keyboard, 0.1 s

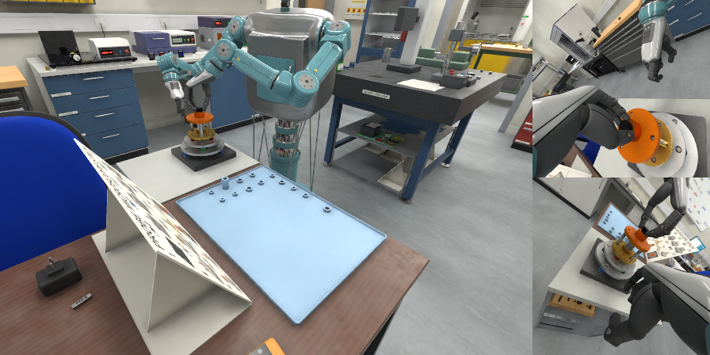R -354 400 1126, 1 100 0, 39 0 -92, 30, tips 16 16 107, 16 78 108, 6 44 74. L -238 314 972, -3 100 -3, 100 3 5, 17, tips 16 -30 124, 23 -61 126, 6 -63 125. Base. Camera 514, 2 53 85, 100 -3 0

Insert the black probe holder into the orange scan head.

L> z2 thumb -1 2 0 index 0 -1 0
